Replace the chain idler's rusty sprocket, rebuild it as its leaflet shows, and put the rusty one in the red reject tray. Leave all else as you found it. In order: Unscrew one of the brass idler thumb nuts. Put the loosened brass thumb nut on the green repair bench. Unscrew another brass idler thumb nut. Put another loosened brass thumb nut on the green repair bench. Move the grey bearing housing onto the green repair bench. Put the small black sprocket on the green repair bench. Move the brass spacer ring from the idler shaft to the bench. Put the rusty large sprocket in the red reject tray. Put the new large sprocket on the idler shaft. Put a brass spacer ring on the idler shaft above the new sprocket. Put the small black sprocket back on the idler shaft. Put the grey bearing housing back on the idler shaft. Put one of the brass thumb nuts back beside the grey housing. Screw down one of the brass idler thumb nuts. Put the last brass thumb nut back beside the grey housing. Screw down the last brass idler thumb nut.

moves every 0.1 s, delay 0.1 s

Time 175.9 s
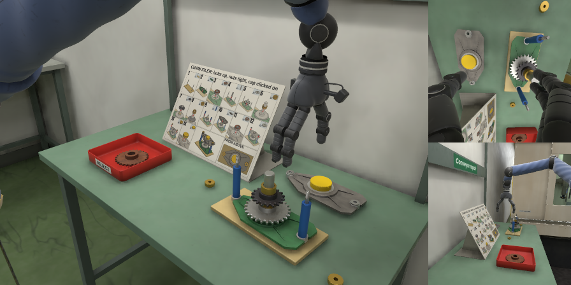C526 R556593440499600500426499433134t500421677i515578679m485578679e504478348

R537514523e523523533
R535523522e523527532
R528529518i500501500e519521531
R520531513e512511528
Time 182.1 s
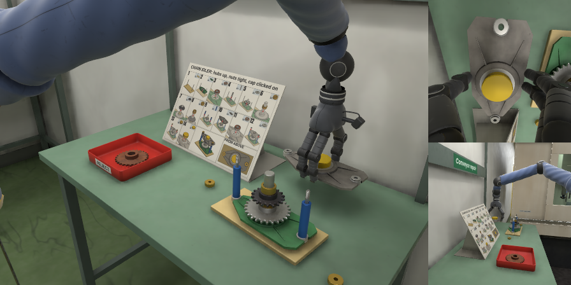C526 R571613453500600500426500433104t500432676i515559678m485559678e515488366

R479460483
R476466480
R472472476m500470497
R468480473
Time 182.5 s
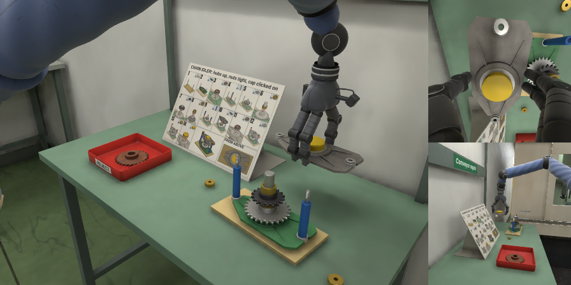C526 R562598446500600500426500433105t500432676i515559678m485559678e507477356

R466486471
R464491471
R464492472
R467493474
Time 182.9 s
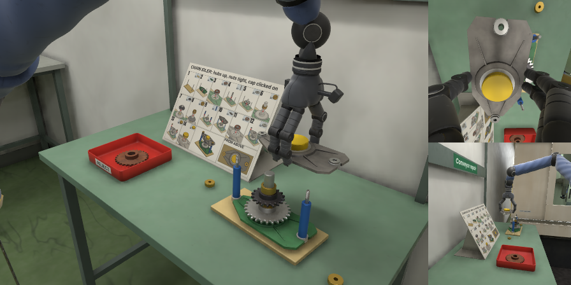C526 R548592434500600500426500433105t500432676i515559678m485559678e497470343

R470495477
R476499482
R483504486
R491508493
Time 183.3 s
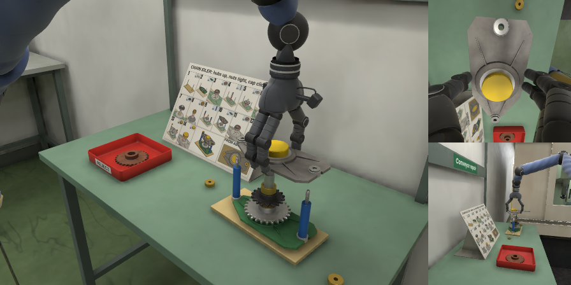C526 R535592424500600500426500433105t500432676i515559678m485559678e488467332

R495508498e507510500
R498504500e507508502
hold
hold
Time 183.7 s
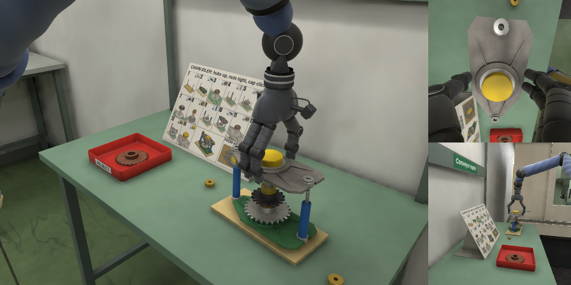C526 R533596422499600500426499433105t500432676i515559678m485559678e489470330

hold
hold
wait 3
R499497501
hold
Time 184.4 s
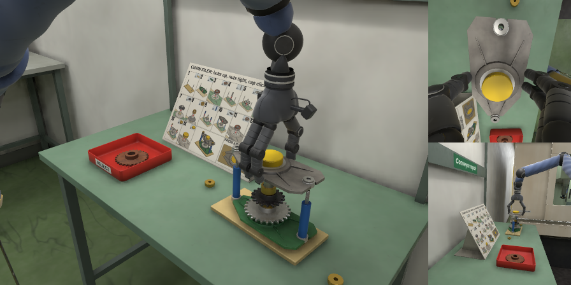C526 R533596422499600500426499433105t500432676i515559678m485559678e489469330

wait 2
R499498500500500501500
R500499499501500502500
R500500499
R499500499
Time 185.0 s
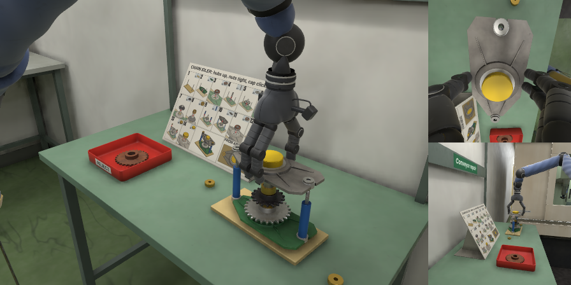C526 R533597422498600500426499433105t500432676i515559678m485559678e489470330

R498501500
R498501500
R499502500
R500501500
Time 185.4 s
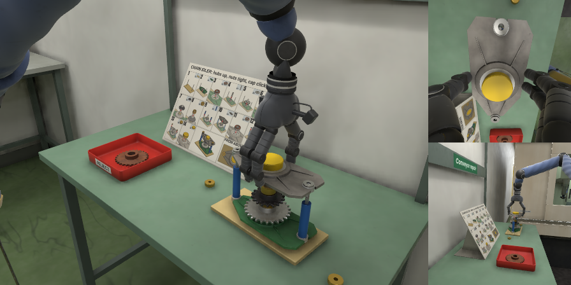C526 R533598422498600500426499433105t500432676i515559678m485559678e490471330

R499500500
R499498500
hold
hold
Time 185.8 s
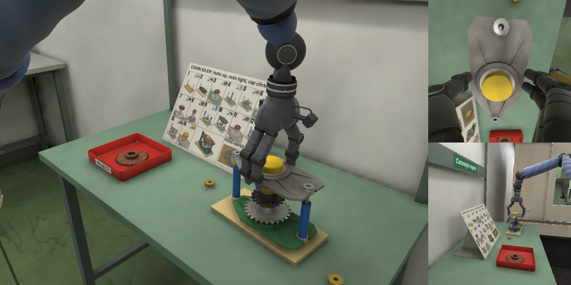C526 R533600422498600501426499433105t500432676i515559678m485559678e490472330

hold
R499499500
R499503500
R499507500
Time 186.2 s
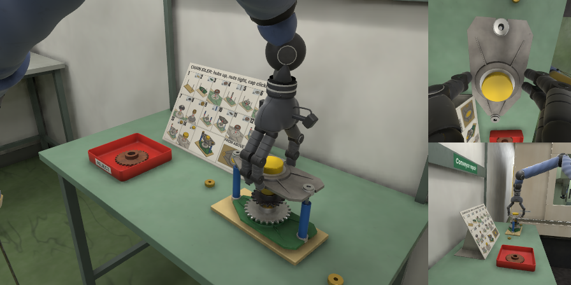C526 R534601422498600501426499433105t500432676i515559678m485559678e490472330

R498508500
R498508500
R499507500
R499505500
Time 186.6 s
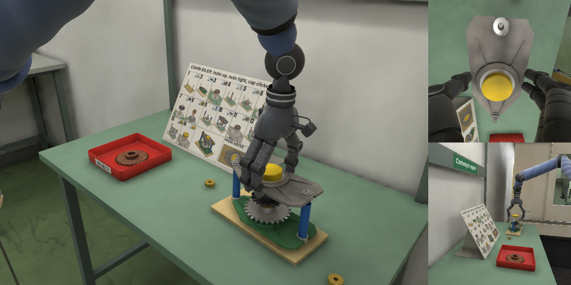C526 R533606422498600500426498433105t500432676i515559678m485559678e492474331

hold
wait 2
R499501500t500529500i500477499m500477499
Rt500510501i500492500m500492500
Rt500499500i500501500m500501500
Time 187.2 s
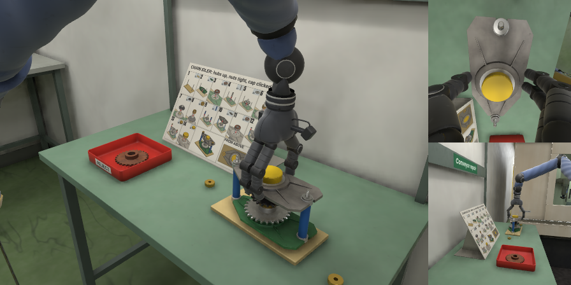C526 R533607422498600501426499433106t500431676i515559678m485559678e493474331

R499499500t500498500i500502500m500502500
R499491499t500497500i500503500m500503500
R500481498t500497500i500504500m500504500
R502470496500500499500t500493500i500512500m500512500
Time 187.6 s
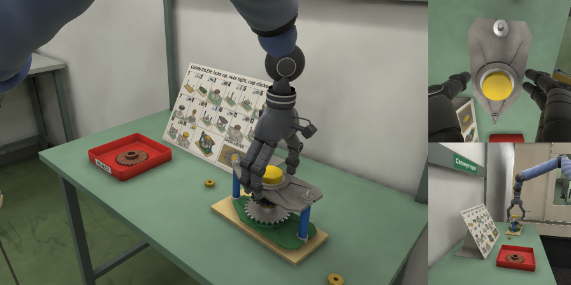C526 R534605422498600501426499433112t500428676i515562678m485562678e492474331

R504463496t500494500i500512500m500512500
R503465495500500499500t500497500
R502473496t500501500i500503500
R501486498
